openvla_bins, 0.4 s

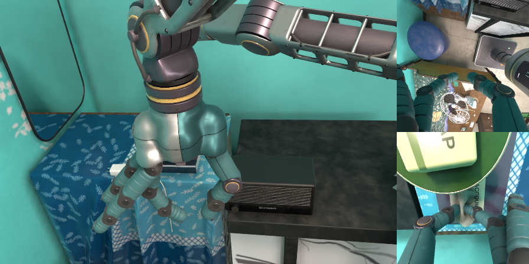R -63 -42 1401, 11 83 55, -97 -2 23, 2, tips 0 -20 230, 37 138 227, 0 11 232, -37 125 232. L -9 143 685, 11 82 56, 99 -9 -5, 25, tips 0 28 232, 37 -164 207, 0 -26 234, -37 -164 207. Camera 1770, -10 -82 -56

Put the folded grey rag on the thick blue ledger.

128 128 128 128 128 128 77 128 100 131 128 138 121 128 165 134 128 156 109 128 128 128 128 128 128 32 128 128 128 128 128 128 128 128 128 128 128 128
